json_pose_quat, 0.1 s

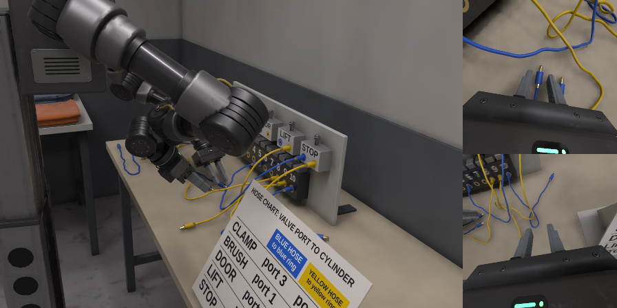R 348 -166 196, 69 13 -71, 18 -98 0, 30. L 488 202 26, 33 -60 -73, -87 -49 0, 30. Base. Camera 155 -1164 687, 24 90 -37, 97 -25 3
{"right": {"position": [0.348, -0.166, 0.196], "rotation": [0.035, -0.921, -0.084, -0.380], "gripper": 0.030}, "left": {"position": [0.488, 0.202, 0.026], "rotation": [0.185, 0.803, -0.470, 0.317], "gripper": 0.030}, "base": [0.000, 0.000, 0.000]}

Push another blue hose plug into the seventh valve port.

{"left": {"position": [0.487, 0.202, 0.016], "rotation": [0.184, 0.803, -0.470, 0.317]}}
